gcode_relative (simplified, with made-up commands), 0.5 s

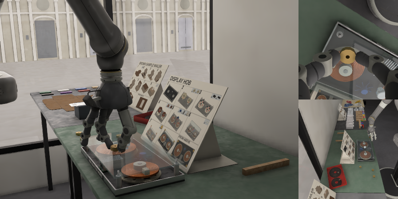R 365 -348 993, 0 0 -100, -36 93 0, 23, tips 0 -25 175, 30 95 176, 0 21 177, -30 94 176. Base. Camera -5 -1200 1292, 49 85 -19, 86 -50 -4

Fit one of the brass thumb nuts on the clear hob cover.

G91 G1 X-3.1 Y-19.9 Z-19.3 A-0.1 B0.1 C-1.4 S8.1
